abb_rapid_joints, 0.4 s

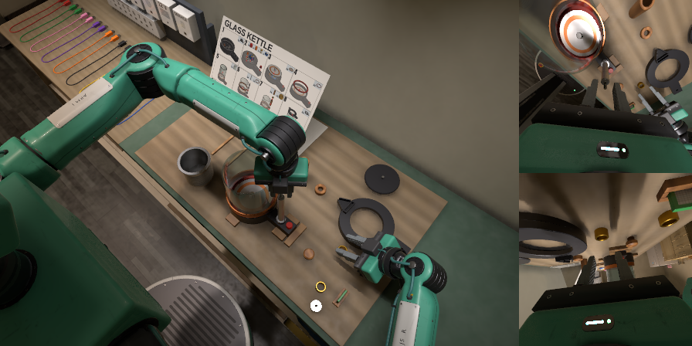R joints 26 56 -27 97 -73 78 -72, 541 -303 71, 0 77 -64, -100 0 0, 38. L joints 93 3 -87 92 -87 93 -54, 500 -120 212, 1 0 -100, 59 -81 0, 29. Torso joints 617. Base. Camera 217 -350 916, 35 37 -86, 65 -75 -6
T_ROB_R: MoveAbsJ [25.7,55.9,-26.9,97.0,-72.8,78.4,-71.5], vmax, fine, tool0;
T_ROB_R: g_MoveTo 37.7;
T_ROB_L: MoveAbsJ [93.3,2.9,-86.8,92.2,-87.4,93.3,-54.4], vmax, fine, tool0;
T_ROB_L: g_MoveTo 28.8;
Set_torso [616.8];
Set_base [0.0,0.0,0.0];

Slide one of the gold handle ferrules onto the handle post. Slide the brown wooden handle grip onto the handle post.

T_ROB_R: MoveAbsJ [25.0,55.3,-27.3,96.0,-73.3,77.8,-72.9], vmax, fine, tool0;
T_ROB_L: MoveAbsJ [94.9,3.6,-85.3,89.2,-85.9,94.9,-57.8], vmax, fine, tool0;
T_ROB_L: g_MoveTo 33.1;
Set_base [0.1,0.0,0.0];
